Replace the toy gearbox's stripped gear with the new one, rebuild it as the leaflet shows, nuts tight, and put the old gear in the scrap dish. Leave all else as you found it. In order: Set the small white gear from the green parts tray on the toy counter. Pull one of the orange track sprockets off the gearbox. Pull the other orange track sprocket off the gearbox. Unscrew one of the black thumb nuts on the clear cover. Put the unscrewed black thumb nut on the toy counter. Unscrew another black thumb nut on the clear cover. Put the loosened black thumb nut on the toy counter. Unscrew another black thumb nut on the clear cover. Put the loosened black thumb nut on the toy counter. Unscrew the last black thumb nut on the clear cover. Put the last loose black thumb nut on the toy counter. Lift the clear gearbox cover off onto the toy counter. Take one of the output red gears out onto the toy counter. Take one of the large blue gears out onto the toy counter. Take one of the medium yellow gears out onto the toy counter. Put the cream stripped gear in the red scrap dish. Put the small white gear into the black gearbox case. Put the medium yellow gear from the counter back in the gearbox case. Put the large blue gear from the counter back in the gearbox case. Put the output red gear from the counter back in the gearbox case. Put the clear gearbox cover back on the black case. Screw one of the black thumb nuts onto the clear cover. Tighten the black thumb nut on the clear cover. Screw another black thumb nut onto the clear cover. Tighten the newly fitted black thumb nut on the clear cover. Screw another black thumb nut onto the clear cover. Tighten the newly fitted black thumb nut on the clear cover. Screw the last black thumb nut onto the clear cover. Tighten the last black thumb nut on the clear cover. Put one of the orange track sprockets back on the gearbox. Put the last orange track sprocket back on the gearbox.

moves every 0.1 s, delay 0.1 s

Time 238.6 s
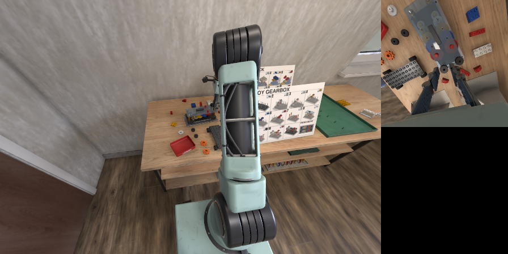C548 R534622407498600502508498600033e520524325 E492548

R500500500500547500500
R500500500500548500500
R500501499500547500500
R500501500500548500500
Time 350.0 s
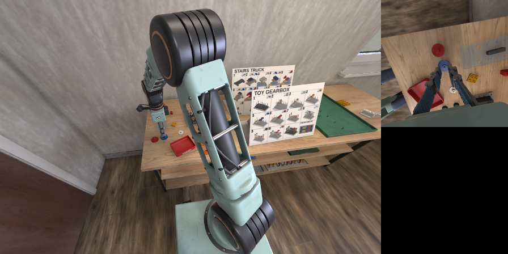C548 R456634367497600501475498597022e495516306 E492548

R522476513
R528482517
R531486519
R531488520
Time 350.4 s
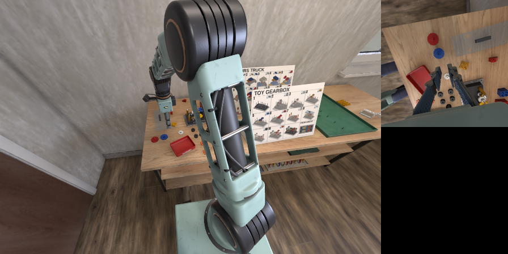C548 R466624373497600501475498597022e500513304 E492548

R532490522
R534492522
R535493522
R535495522
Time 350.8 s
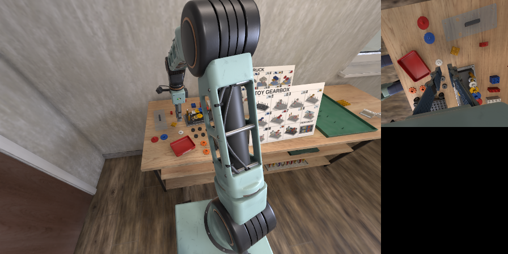C548 R481620383497600501475498597022e506513307 E492548

R533496521
R534497520
R534498520
R534499520
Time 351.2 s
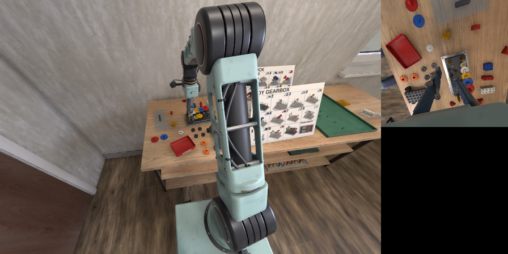C548 R496618392497600501475498597022e510515312 E492548

R531503518
R527508514
R517515508
R507518504
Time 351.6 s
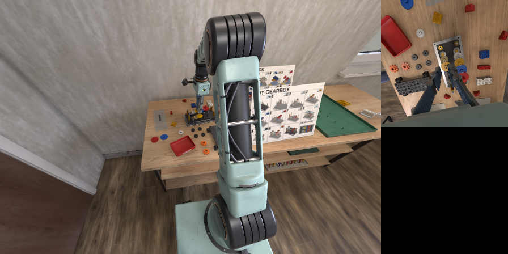C548 R509620399497600501475499597022e515518317 E492548

R502516501e503504505
R500510500
R500505500
R499503499
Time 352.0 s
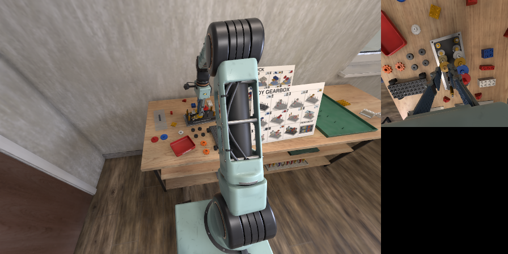C548 R510626400498600501475498597022e516520320 E492548

R500504499
R500505500
R500505501
R500505501
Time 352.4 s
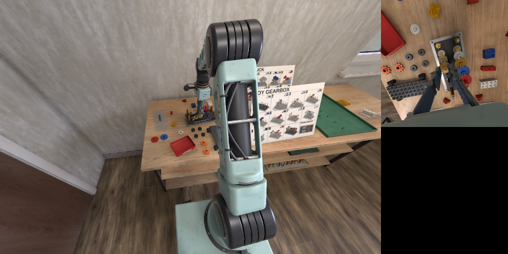C548 R510628399498600501475498597022e516521320 E492548

R500504500
R500503500
hold
hold
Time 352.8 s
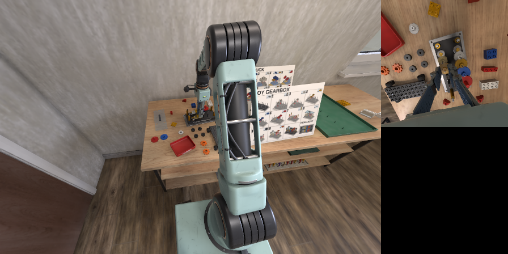C548 R510630400498600501475498597022e516521321 E492548

hold
hold
hold
R500500500500500500478
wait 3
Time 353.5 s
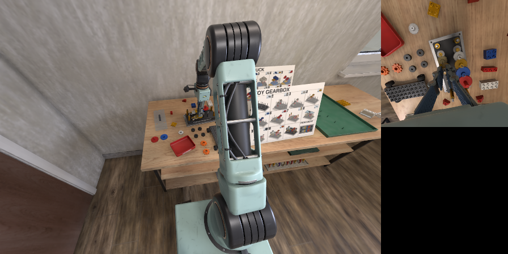C548 R510630400498600501475498597010e516521321 E492548

hold
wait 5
R500499500
R500498500
R500496500
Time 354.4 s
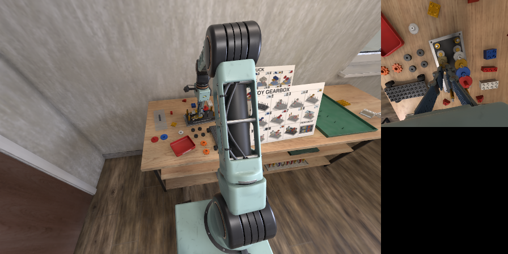C548 R510630400498600501475498597010e516521321 E492548

R500495500
R500495500
R500494500
R500492500
